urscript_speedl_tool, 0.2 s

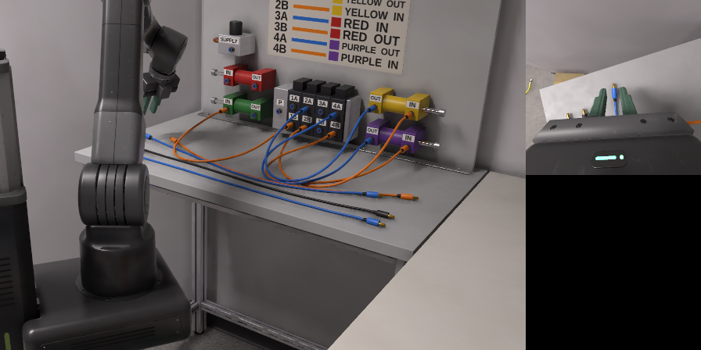R -303 476 1726, -34 87 36, 71 0 70, 24. Base. Camera 565, 1 36 93, 100 -4 0

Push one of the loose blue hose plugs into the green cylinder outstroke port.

speedl(in_tool([-0.012, -0.006, 0.035, 0.03, -0.01, -0.06]), a=5)
rq_move(199)
set_base([0.000, 0.000, 0.00])
